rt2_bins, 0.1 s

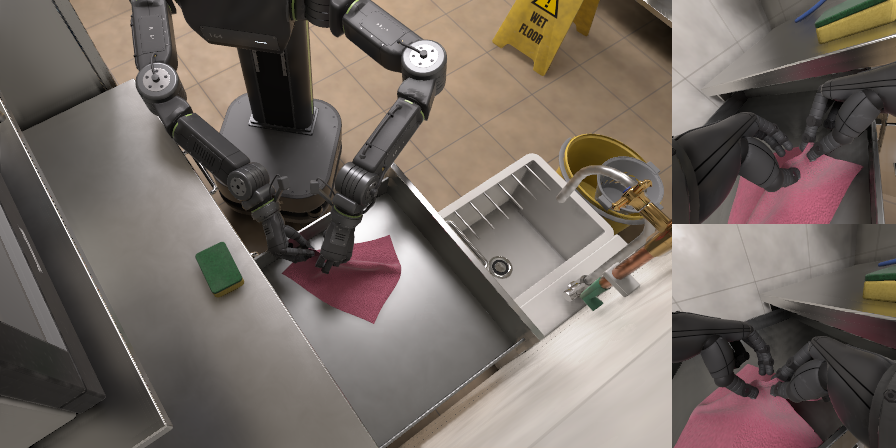R 627 277 90, 1 80 -60, 100 -2 0, 0, tips 13 32 106, 19 41 105, 7 41 107, -8 36 47, -18 35 43. L 629 311 90, 0 -22 -97, -100 0 0, 23, tips 12 -21 104, 20 -57 106, 5 -57 105, -8 -34 54, -18 -34 48. Camera 1042 416 1141, -42 -8 -90, -18 98 0

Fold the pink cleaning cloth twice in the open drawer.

0 128 128 128 128 128 128 255 128 128 128 128 128 128 128 128 128 128 128 128 128 128 128 129 135 134 134 128 126 154 128 131 128 128 124 128 128 124 128 128 128 129 128 128 129
